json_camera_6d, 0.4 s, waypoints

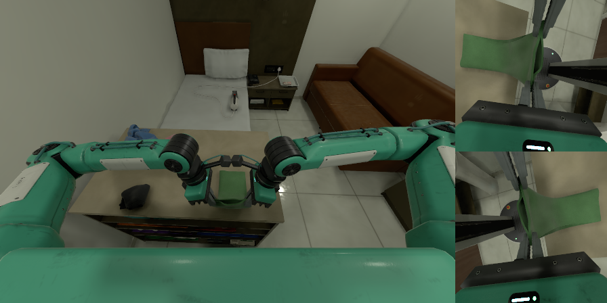R 64 157 479, -30 71 64, 5 -66 75, 5. L -49 155 481, 29 73 62, -4 66 -75, 5. Base. Head 0 50. Camera 1506, 0 -64 -77
{"right": {"position": [0.064, 0.157, 0.479], "rotation": [-0.952, -0.260, -0.162, 0.052, -0.659, 0.750], "gripper": 0.005}, "left": {"position": [-0.049, 0.155, 0.481], "rotation": [0.957, -0.191, -0.219, -0.041, 0.658, -0.752], "gripper": 0.005}, "base": [0.000, 0.000, 0.000], "head": [0.000, 0.872]}

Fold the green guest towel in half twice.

{"right": {"position": [0.064, 0.157, 0.472], "rotation": [-0.953, -0.260, -0.158, 0.051, -0.648, 0.760], "gripper": 0.004}, "left": {"position": [-0.049, 0.155, 0.474], "rotation": [0.957, -0.193, -0.218, -0.043, 0.647, -0.761], "gripper": 0.003}, "base": [0.000, 0.000, -0.001], "head": [0.000, 0.867]}
